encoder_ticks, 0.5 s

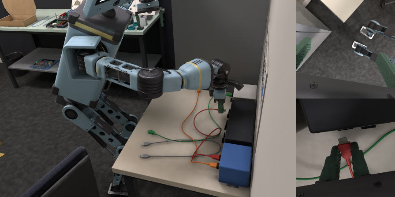R joints 114 37 -93 71 86 -80 45, 634 -281 47, 7 -1 -100, -18 -98 0, 19. L joints -12 135 82 132 -49 69 -170, 309 95 323, 9 -31 -95, -97 -26 0, 110. Torso joints 385. Base. Camera 483 -1288 819, -14 81 -56, 99 9 -11
3345,2467,987,2858,3021,1135,2563,19,1911,3588,2985,3552,1488,2836,115,110,385,0,0,2048

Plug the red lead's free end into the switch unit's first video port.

3346,2458,993,2819,3019,1137,2538,0,1911,3588,2985,3552,1488,2836,115,110,385,0,0,2048
